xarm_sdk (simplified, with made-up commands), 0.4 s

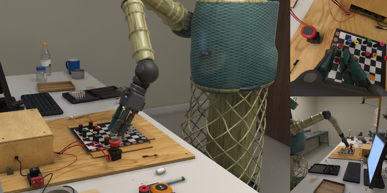R 885 74 67, 46 -20 -86, -39 -92 0, 21. Camera 1755 967 562, -72 -63 -29, -66 75 1
arm.set_servo_cartesian([884.5, 73.8, 67.4, 179.8, -30.3, -22.8])
arm.set_gripper_position(159)

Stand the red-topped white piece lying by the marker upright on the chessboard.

arm.set_servo_cartesian([889.6, 112.3, 108.1, 179.5, -33.1, -20.7])
arm.set_gripper_position(266)
